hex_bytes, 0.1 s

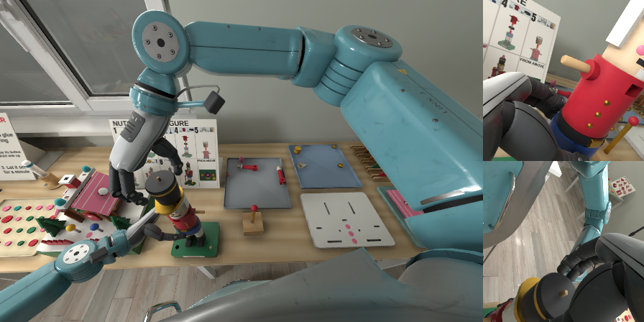R -158 259 175, 0 100 0, -64 0 -77, 65, tips 15 7 125, 24 86 125, 6 86 125. L -167 470 177, 94 35 -1, -1 0 -100, 48, tips 14 -14 125, 23 -77 125, 6 -77 126. Base. Head -16 48. Camera 624, 0 74 67, 100 0 0

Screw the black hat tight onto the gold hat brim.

8088098057F57FF57C53D800800800800800800800800800800800800800800800B67800800800800800800800800800800800800800800
